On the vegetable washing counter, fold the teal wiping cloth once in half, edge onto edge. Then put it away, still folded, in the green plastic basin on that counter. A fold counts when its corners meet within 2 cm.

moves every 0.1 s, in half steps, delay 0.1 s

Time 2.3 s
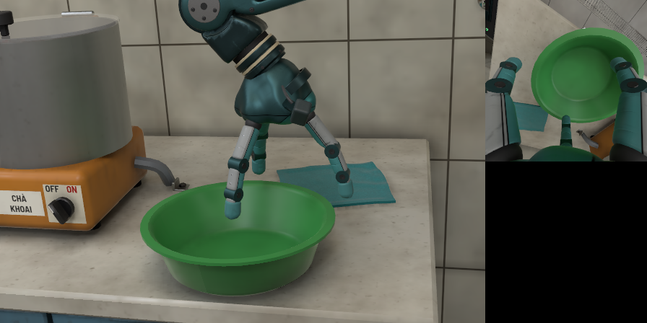C521 R504585451500600500402500522148t500416653i573542653m427542653e547502445

hold
R499500503501502502500
R494504511504506505500
R488510527509516509500
R480514547516528515500
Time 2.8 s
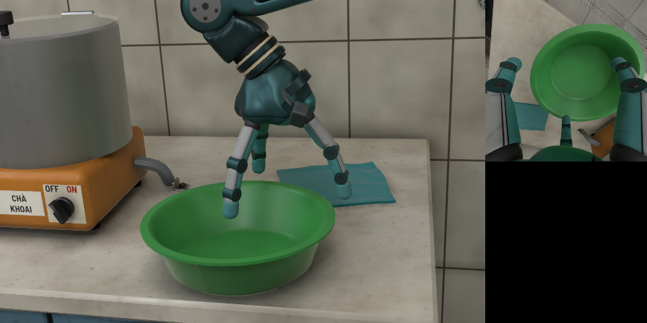C521 R503586453498600502403498525148t500416653i573542653m427542653e547504445

R473518565521542521500
R471520584525554526500
R473518599528564531500
R479512611529574535500
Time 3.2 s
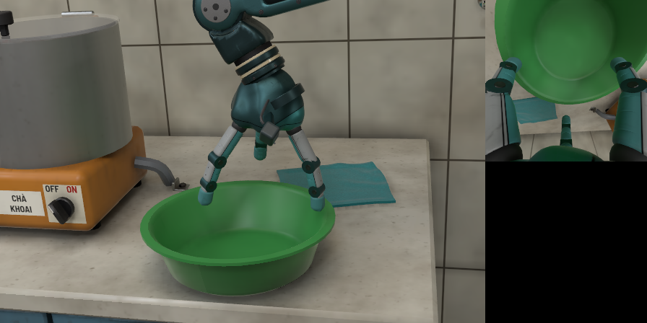C521 R497590468486597520418478552148t500416653i573542653m427542653e550506449

R487508619528584538500
R497502623523590540500
R510498621520596544500
R523496615516598543500
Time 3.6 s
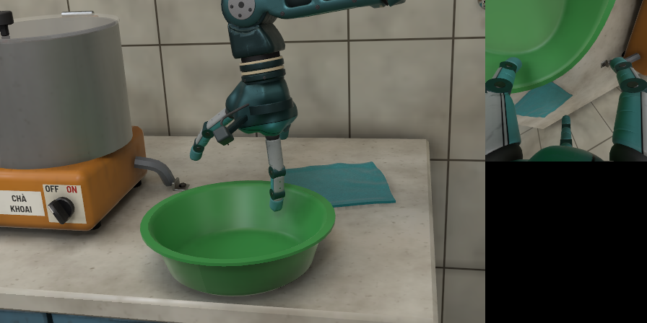C521 R495590493483586547470450581148t500416653i573542653m427542653e557512456

R531492605509596544500
R535490594505592544500
R537492580501586546500
R536492567498576543500
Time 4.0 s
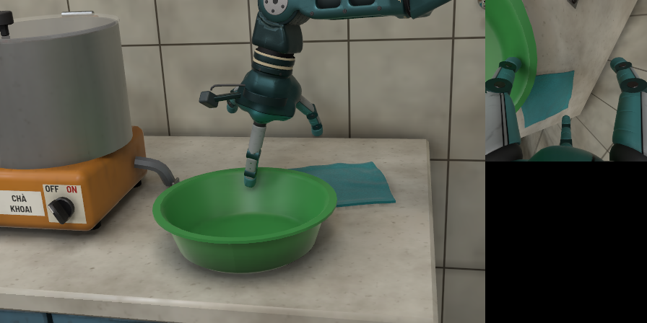C521 R502589514495580560543447573148t500415652i573542653m427542653e567519461

R533492553495564537500
R526492541495552533500
R521494530497540526500
R514496520498526519500
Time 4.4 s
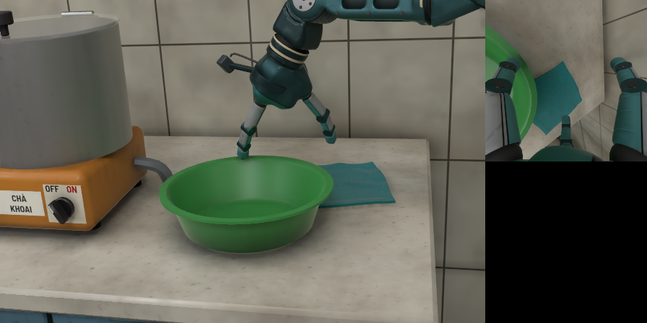C521 R508587525501581558581466547148t500415652i573542653m427542653e575524462

R507498510500514509500
hold
R499500498500500500500
hold
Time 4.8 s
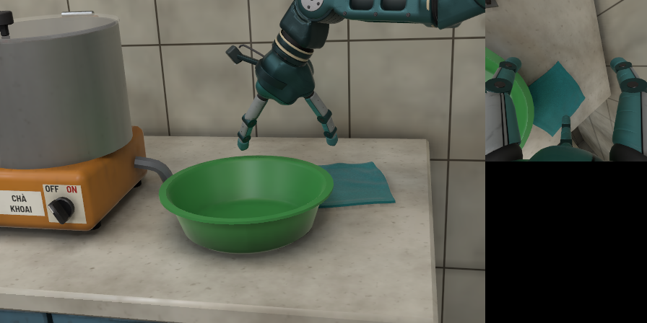C521 R509587527501582557587471539148t500415652i573542653m427542653e577525462

R500500500
Rt500505500i496498500m504498500
Rt500510500i492495500m508495500
Rt500512500i490494500m510494500
Rt500510500i491495500m509495500
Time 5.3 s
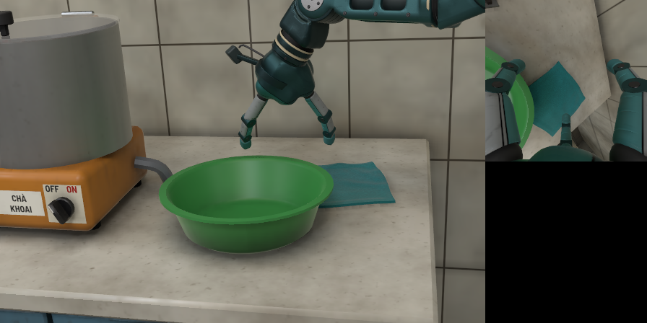C521 R509587527501582557587471540133t500425653i565537653m435537653e577525462

Rt500507500i491495500m509495500
Rt500505500i491495500m509495500
Rt500505500i491495500m509495500
Rt500506500i491495500m509495500
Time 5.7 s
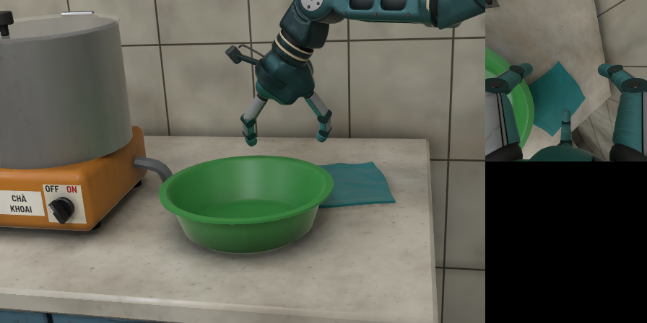C521 R509587527501582557587471540110t500434653i554531653m446531653e577525462

Rt500507500i490494500m510494500
Rt500508500i490494500m510494500
Rt500508500i490494500m510494500
Rt500508500i490494500m510494500
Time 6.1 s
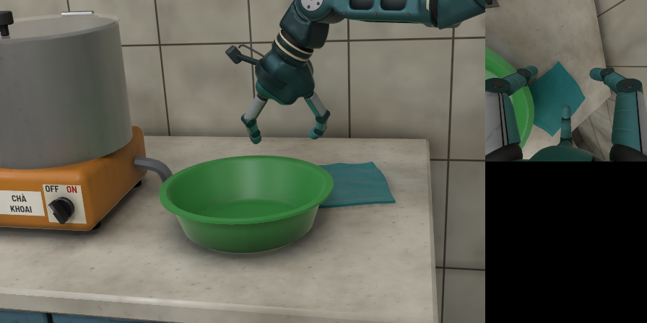C521 R509587527501582557587471540088t500442653i543525653m457525653e577525462

Rt500508500i489494500m511494500
Rt500509500i489494500m511494500
Rt500512500i489494500m511494500
Rt500512500i495497500m505497500
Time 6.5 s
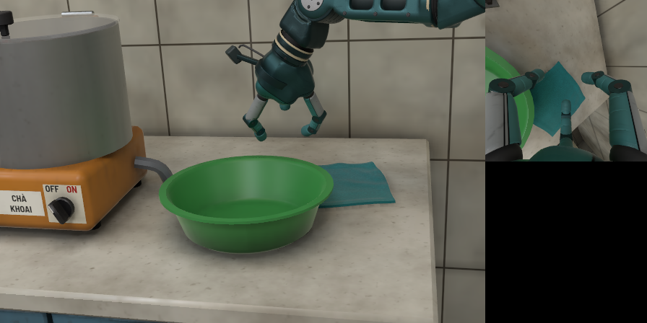C521 R509587527501582557587471540058t500455653i529517653m471517653e577525462

Rt500512500i495497500m505497500
Rt500509499i498499499m502499499
Rt500506498i490494497m510494497
Rt500501500i499500500m501500500
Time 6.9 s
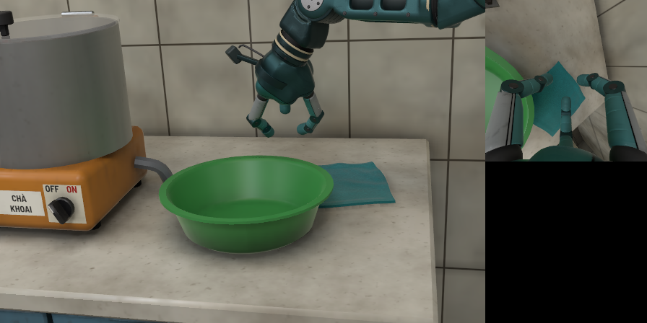C521 R509587527501582557587471540043t500467652i525514652m475514652e577525462

Rt500500501i499500500m501500500
Rt500508498i493496497m507496497
Rt500503500i502501500m498501500
Rt500501500i504502501m496502501
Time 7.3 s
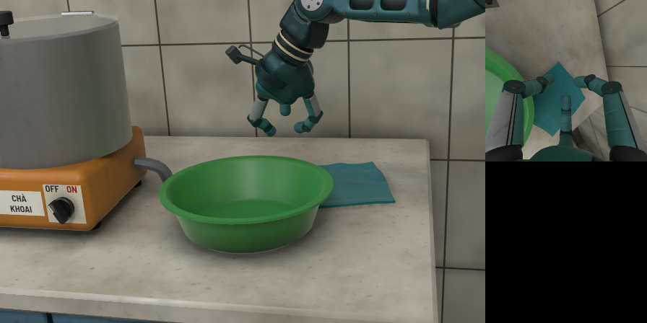C521 R509587527501582557587471540031t500473651i519511650m481511650e577525462

hold
Rt500500501
hold
R500502500
R500514500e500514500
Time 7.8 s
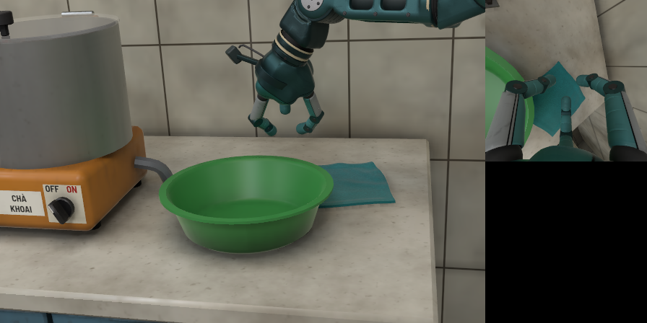C521 R509587527501582557587471540039t500472653i524514652m476514652e577525462

R500532500e500532500
R500546500e500544500
R500552500e500544500
R500550500e500542500
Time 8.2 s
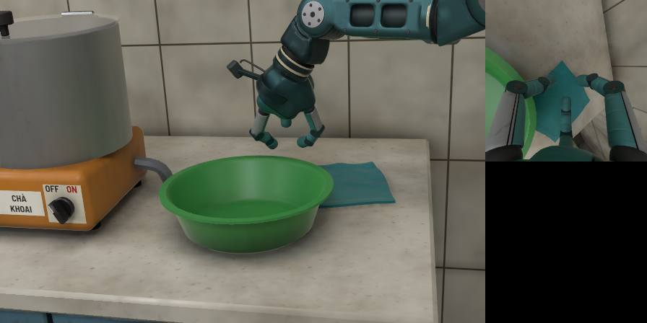C521 R509595527501582557587471540039t500472653i524514652m476514652e577532462

R500544500e500542500
R500528500e502544499
hold
Rt500498500
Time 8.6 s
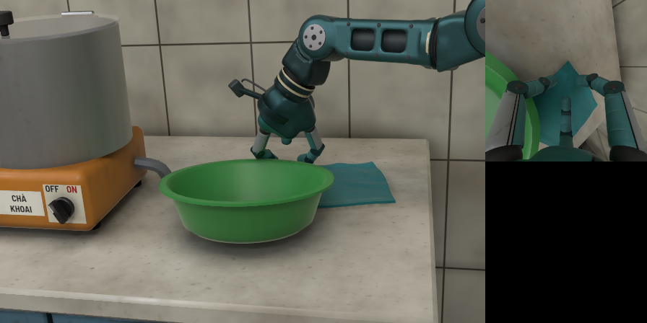C521 R509601527500582557588472540039t500473652i524514652m476514652e577539463

hold
Rt500498500
Rt500498500
R499504498498500501500
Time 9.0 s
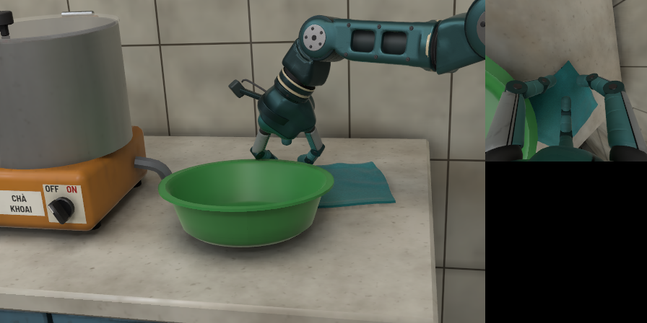C521 R509601527500582557587472540039t500472652i524514652m476514652e577540462

R495504503493502503500
R492502506486504509500
R489500510483504510500
R486500509484504512500
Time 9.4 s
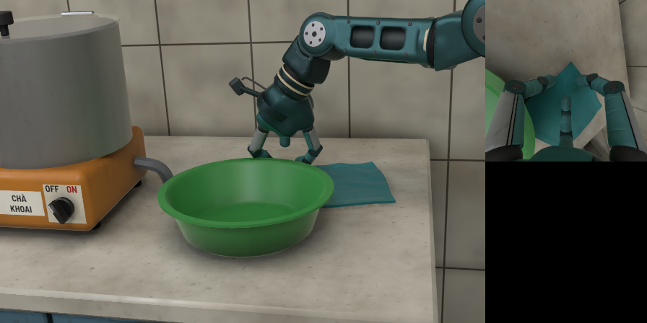C521 R508601527498586551589479540040t500471652i524514652m476514652e577539464

R479506503484504512500t500501500
R471512498484504512500
R464518494485504511500
R463520495485504511500
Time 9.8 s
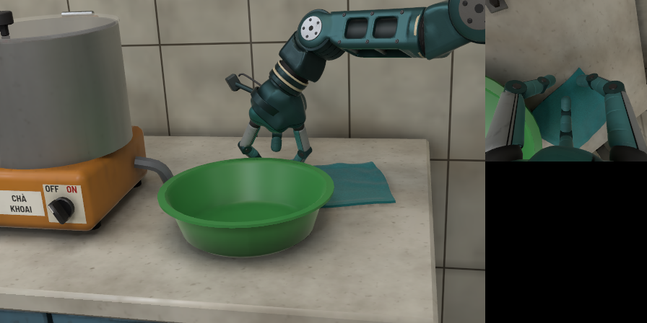C521 R503603528492591541592491539040t500472652i524514652m476514652e574535469

R466518494485502511500
R474512497488502508500
hold
hold
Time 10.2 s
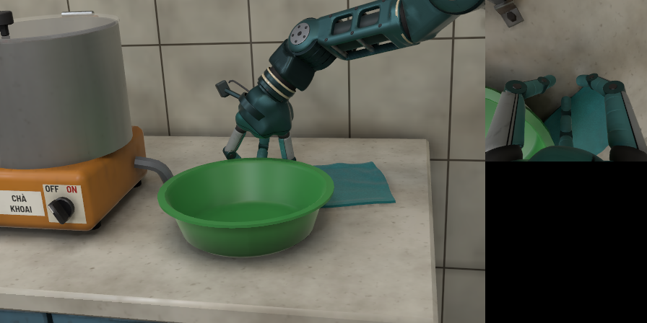C521 R497607526487594533593500537040t500472652i524514652m476514652e567526475

hold
R500500500
hold
hold
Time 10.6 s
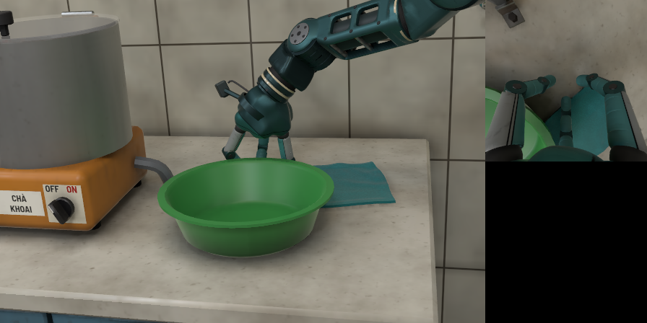C521 R497607526487594533593500537040t500472652i524514652m476514652e567525476

R498500490
R499500478
R499500470
R500500467
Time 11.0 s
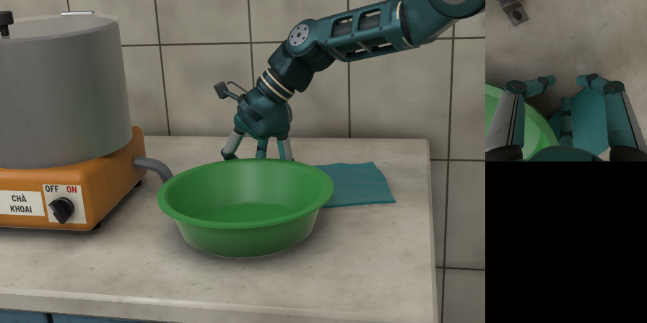C521 R496607524487594533593500537040t500472652i524514652m476514652e568527474

R497500466
R498502463
R497502466
R497500466
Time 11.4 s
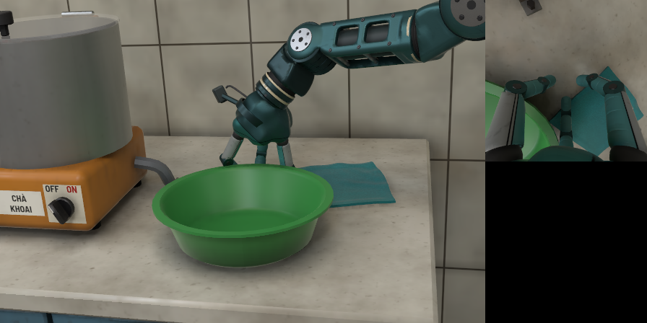C521 R496607517487594533593500537040t500472652i524514652m476514652e571533468

R497500464
R498502463
R497500466
R499500465
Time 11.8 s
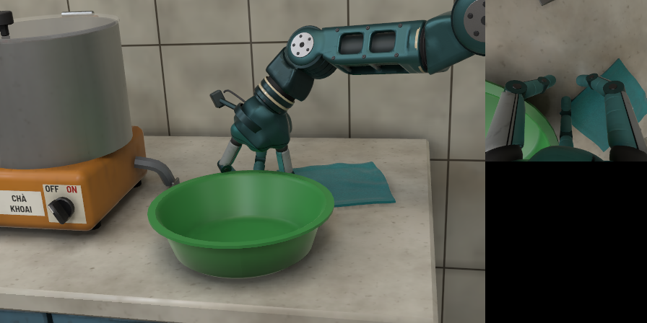C521 R495607509487594533593500537040t500472652i524514652m476514652e573537463

R497500466
R497502466
R499500470
R499500474
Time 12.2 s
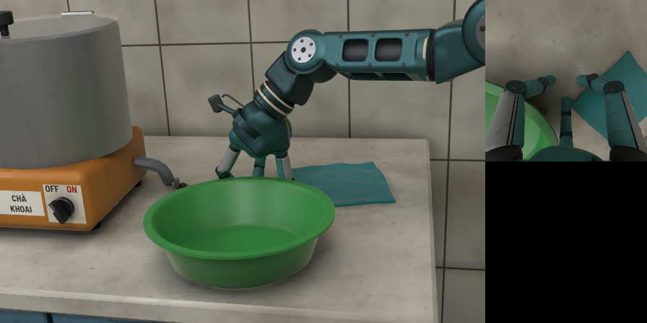C521 R495607503487594533593500537040t500472652i524514652m476514652e575540458

R500500485
hold
hold
hold
R506498517
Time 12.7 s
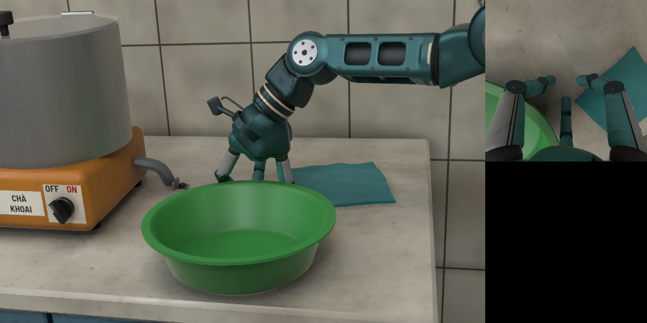C521 R495607500487594533593500537040t500472652i524514652m476514652e576542456

R512494536
R519490555
R525486563505500497500
R529486564515496491500
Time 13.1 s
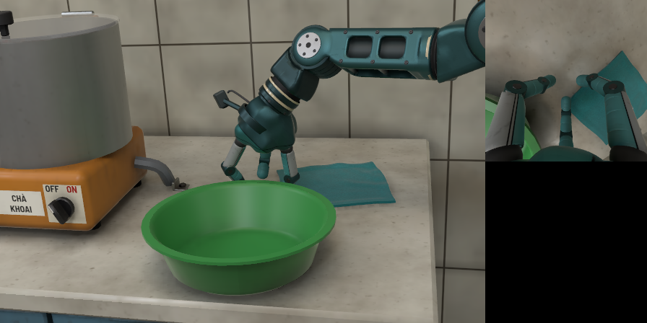C521 R498606508487593533593500537040t500472652i524514652m476514652e576541459

R531488558525494482500
R536488554529492478500
R535488552530492479500
R532492545525494482500
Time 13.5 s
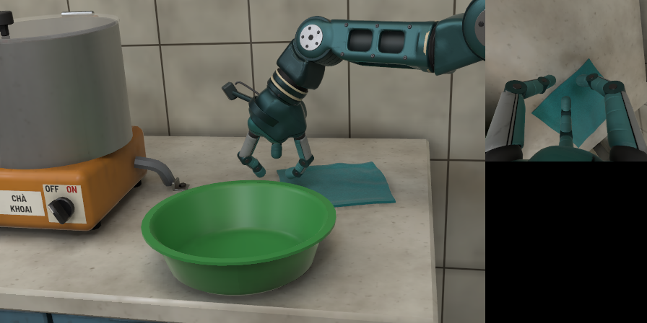C521 R505603520496588548590482540040t500472652i524514652m476514652e576540462

R524494533518496487500
R513496518510498493500
R505498506
hold
